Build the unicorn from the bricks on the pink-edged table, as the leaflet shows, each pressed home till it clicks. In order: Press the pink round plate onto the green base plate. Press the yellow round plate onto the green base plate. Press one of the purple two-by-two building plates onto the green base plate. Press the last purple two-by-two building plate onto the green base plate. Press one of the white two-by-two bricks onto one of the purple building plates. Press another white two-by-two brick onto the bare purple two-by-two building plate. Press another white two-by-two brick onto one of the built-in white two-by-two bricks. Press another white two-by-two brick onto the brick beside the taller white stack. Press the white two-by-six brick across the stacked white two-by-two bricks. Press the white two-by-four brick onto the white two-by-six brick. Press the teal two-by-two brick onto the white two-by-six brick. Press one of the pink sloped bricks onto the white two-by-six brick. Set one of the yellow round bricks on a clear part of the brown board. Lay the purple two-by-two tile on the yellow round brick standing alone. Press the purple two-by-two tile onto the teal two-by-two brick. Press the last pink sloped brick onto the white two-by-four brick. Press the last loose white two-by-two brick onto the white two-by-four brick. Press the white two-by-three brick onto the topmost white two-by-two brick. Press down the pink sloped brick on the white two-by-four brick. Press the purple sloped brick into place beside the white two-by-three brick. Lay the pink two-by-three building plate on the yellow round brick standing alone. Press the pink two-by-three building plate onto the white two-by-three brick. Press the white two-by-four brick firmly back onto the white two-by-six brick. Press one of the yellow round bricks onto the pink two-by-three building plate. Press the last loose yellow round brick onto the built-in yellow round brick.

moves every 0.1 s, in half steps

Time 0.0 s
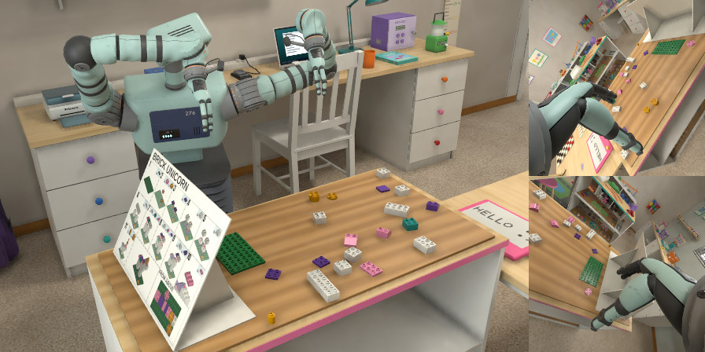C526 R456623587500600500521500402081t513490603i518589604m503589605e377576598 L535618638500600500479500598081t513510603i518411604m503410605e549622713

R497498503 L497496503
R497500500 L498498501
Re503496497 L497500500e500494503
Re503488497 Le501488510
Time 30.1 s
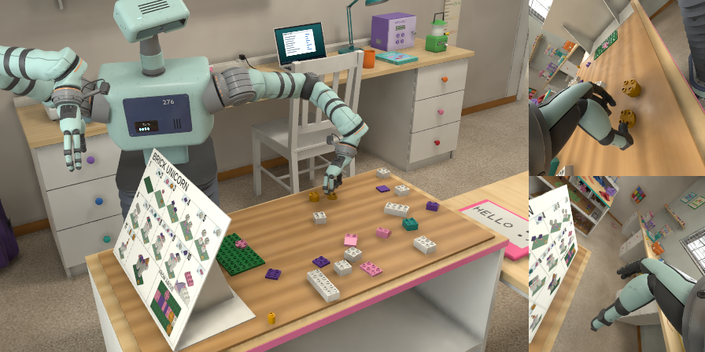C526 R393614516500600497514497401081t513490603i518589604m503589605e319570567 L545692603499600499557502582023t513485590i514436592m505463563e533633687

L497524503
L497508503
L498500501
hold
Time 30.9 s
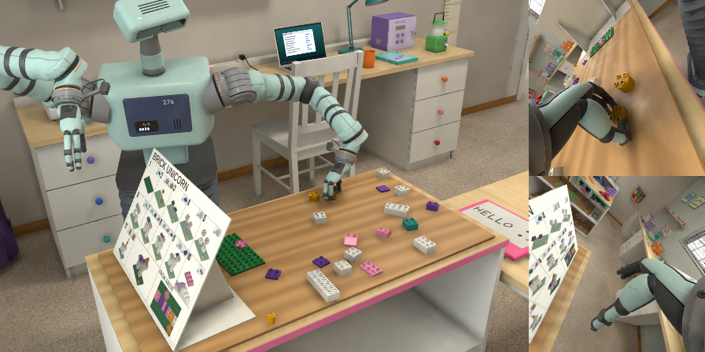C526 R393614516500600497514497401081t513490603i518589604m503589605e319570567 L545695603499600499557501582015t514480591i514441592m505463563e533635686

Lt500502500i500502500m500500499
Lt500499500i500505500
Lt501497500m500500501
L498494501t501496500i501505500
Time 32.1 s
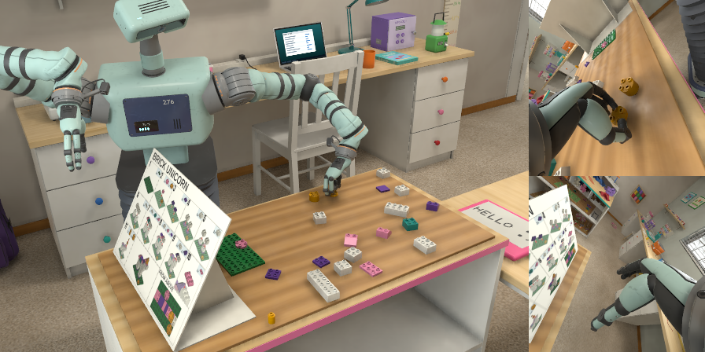C526 R393614516500600497514497401081t513490603i518589604m503589605e319570567 L545692604499600499557501582013t515479591i514444592m505463557e533633687

hold
L498494501
L497480500m500499498
L490464498
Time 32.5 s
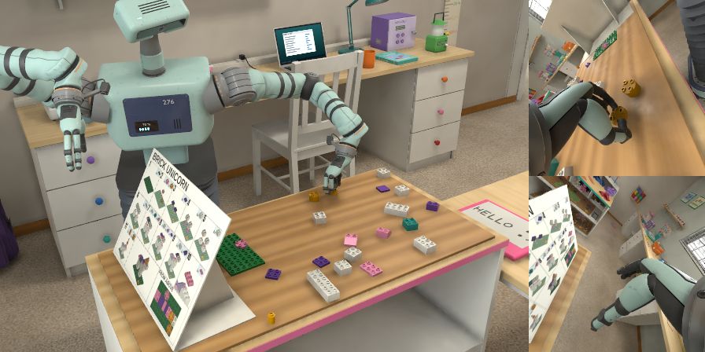C526 R393614516500600497514497401081t513490603i518589604m503589605e319570567 L545689603499600499557501582013t515479591i514444592m505463555e533632687

L465456480500496500500
L437456462500494500500
L418468449498492501500
L410482443498492501500
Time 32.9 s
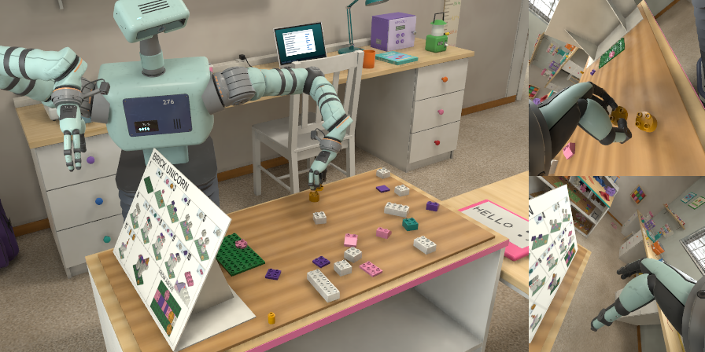C526 R393614516500600497514497401081t513490603i518589604m503589605e319570567 L531682594499600499553501585013t515479591i514444592m505462554e536626685

L407492442500490503500
L407494442500490503500
L407496439498490501500
L411498434498488501500
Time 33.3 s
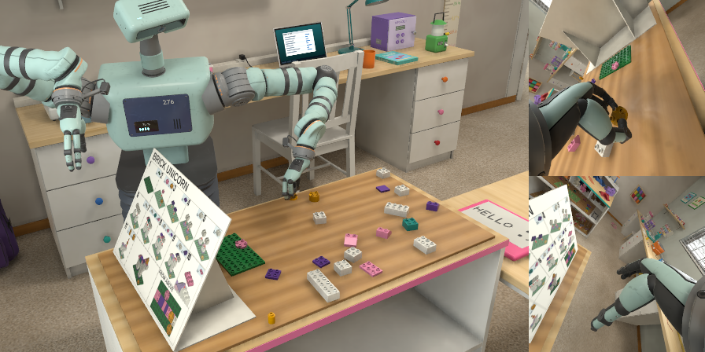C526 R393614516500600497514497401081t513490603i518589604m503589605e319570567 L511682580498600500546501589013t515479591i514444592m505462554e544622671

Re500500500 L419498432500488503500e537486385
Re500500500 L428496430500488503500e527502383
L437496425498488501500e515544391
L443496420498488501500e503586401
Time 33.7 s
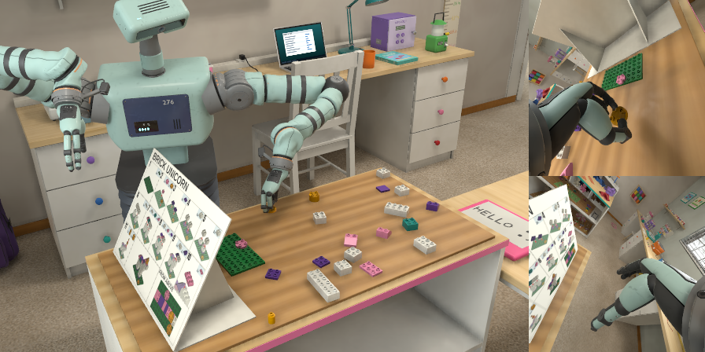C526 R393614516500600497514497401081t513490603i518589604m503589605e319570567 L496682564497600500537501593013t515479591i514444592m505462554e550623646

L447498412498488501500
L450498406498488501500
L450498401498490501500
L452498399498490501500
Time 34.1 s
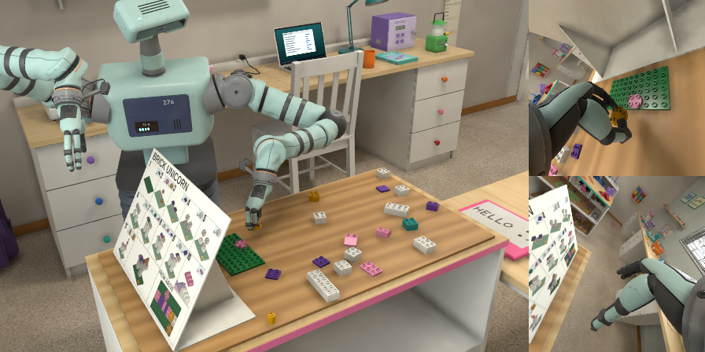C526 R393614516500600497514497401081t513490603i518589604m503589605e319570568 L485683543496600500529501596013t515479591i514444592m505462554e545642623

L453498398498490501500
L455500400498490501500
L458506410498492501500
L463510422499494498500
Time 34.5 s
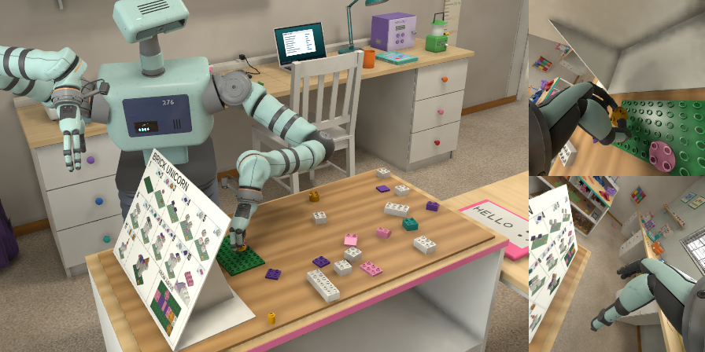C526 R393615516500600497514497401081t513490603i518589604m503589605e319570568 L476684522495600500522501597013t514479591i514445592m505462554e534651602

L474512444
L486514470497498500500
L494512490
hold
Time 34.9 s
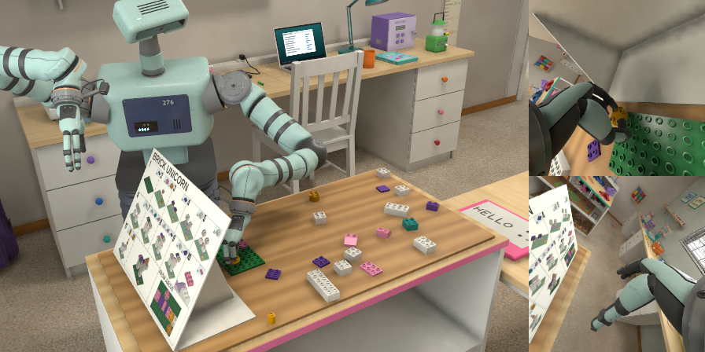C526 R393614516500600497514497401081t513490603i518589604m503589605e319570568 L473687516495600500521501598013t514479591i514445592m505462554e528654595

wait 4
L501498502
hold
L501496502
hold
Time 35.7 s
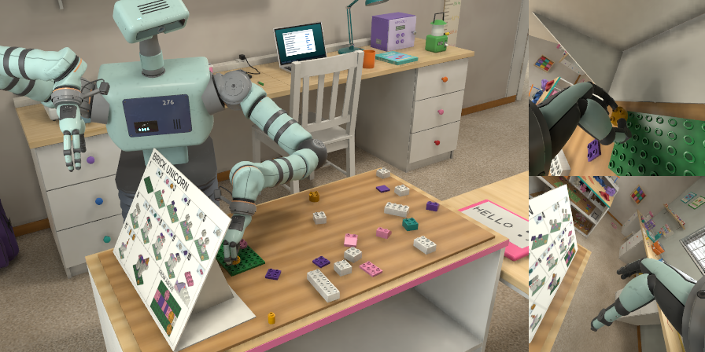C526 R393615516500600497514497401081t513490603i518589604m503589605e319570568 L474687516495600499521502598013t514479591i514445592m505462554e528654595

hold
L500498503
L498506504
L497514503
L498514501
